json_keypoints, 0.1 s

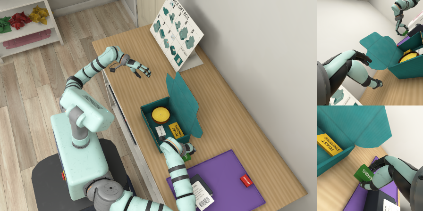R 474 -146 965, -5 0 -100, 100 2 -5, 35, tips 13 15 104, 17 62 105, 4 62 106. L 465 328 1013, 41 -49 -77, -49 59 -64, 60, tips 12 -3 104, 18 -76 105, 3 -76 105. Base. Camera 142 -561 2202, 23 49 -84, 91 -41 1
{"right": {"points": [479.8, -146.2, 1084.6, 446.9, -146.6, 966.0, 501.5, -145.8, 963.4], "thumb": [12.9, 14.8, 104.3], "index": [17.3, 62.0, 105.3], "middle": [3.5, 62.2, 105.5]}, "left": {"points": [416.0, 387.1, 1105.2, 445.9, 351.3, 987.7, 484.6, 304.1, 1038.9], "thumb": [12.4, -3.3, 104.4], "index": [18.0, -75.6, 105.3], "middle": [3.0, -75.6, 105.3]}, "base": [0.0, 0.0, 0.000]}

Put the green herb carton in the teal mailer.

{"right": {"points": [468.3, -87.4, 1083.9, 441.6, -87.5, 965.3, 481.4, -86.9, 963.0], "thumb": [13.8, 28.4, 101.7], "index": [17.0, 52.0, 103.7], "middle": [3.7, 56.5, 104.2]}, "left": {"points": [416.1, 387.8, 1104.8, 446.0, 352.1, 987.2, 484.9, 304.7, 1038.7], "thumb": [12.5, -3.0, 104.4], "index": [18.0, -75.8, 105.3], "middle": [3.1, -75.8, 105.4]}, "base": [0.0, -0.1, 0.000]}
